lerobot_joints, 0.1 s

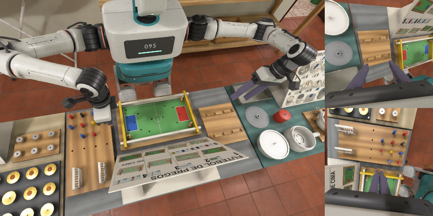R joints 124 50 -105 116 -66 92 -26, 383 -208 114, 1 -1 -100, -100 0 -1, 3. L joints 99 78 -74 100 115 -105 30, 390 363 138, 0 -34 -94, 0 -94 34, 76. Torso joints 255. Base. Camera 672 -116 747, -43 18 -89, 23 97 8
{"right_j1.pos": 124.0, "right_j2.pos": 49.7, "right_j3.pos": -104.5, "right_j4.pos": 115.6, "right_j5.pos": -66.2, "right_j6.pos": 92.0, "right_j7.pos": -26.3, "right_grip.pos": 3, "left_j1.pos": 98.9, "left_j2.pos": 78.1, "left_j3.pos": -74.0, "left_j4.pos": 99.8, "left_j5.pos": 115.1, "left_j6.pos": -105.0, "left_j7.pos": 29.8, "left_grip.pos": 60, "t1.pos": 255.1, "forward.pos": 0.0, "left.pos": 0.0, "turn_left.pos": 0.0}

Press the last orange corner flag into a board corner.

{"right_j1.pos": 126.6, "right_j2.pos": 48.2, "right_j3.pos": -103.8, "right_j4.pos": 122.3, "right_j5.pos": -62.5, "right_j6.pos": 89.9, "right_j7.pos": -18.7, "right_grip.pos": 0, "left_j1.pos": 99.1, "left_j2.pos": 78.0, "left_j3.pos": -73.8, "left_j4.pos": 99.7, "left_j5.pos": 115.2, "left_j6.pos": -105.2, "left_j7.pos": 29.9, "left_grip.pos": 60, "t1.pos": 253.5, "forward.pos": 0.0, "left.pos": 0.0, "turn_left.pos": 0.0}
